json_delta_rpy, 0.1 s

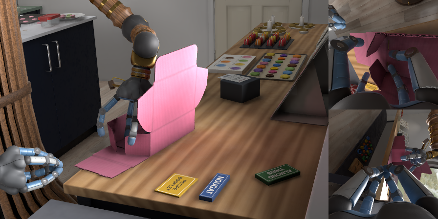R 440 -342 806, 46 85 -26, 71 -18 68, 0, tips 0 -8 179, 11 0 179, 1 9 180, -10 1 180. L 594 -167 851, -10 -37 -93, -53 81 -26, 97, tips 0 35 179, 82 0 179, 0 -82 179, -34 0 179. Base. Camera 1238 -1339 1411, -38 86 -34, 92 39 -5

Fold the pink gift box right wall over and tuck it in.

{"right": {"position": {"x": 1.2, "y": 0.8, "z": -8.2}}, "left": {"position": {"x": 0.5, "y": 0.9, "z": -6.6}}}
